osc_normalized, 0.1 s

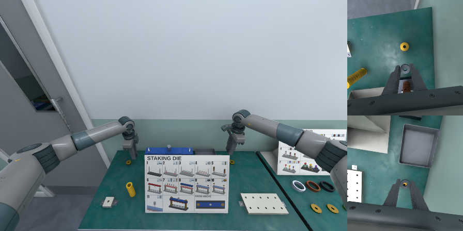R 668 -366 940, -1 0 -100, 100 -1 -1, 29. L 668 252 899, 0 0 -100, 100 0 0, 29. Base. Camera 146 -1 1555, 84 -1 -55, -1 -100 0

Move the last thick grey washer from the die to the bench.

[-0.001, 0.003, -0.122, 0.000, 0.000, 0.000, 0.60, 0.001, -0.003, -0.081, 0.000, 0.000, 0.000, 0.60, 0.000, 0.000, 0.000]
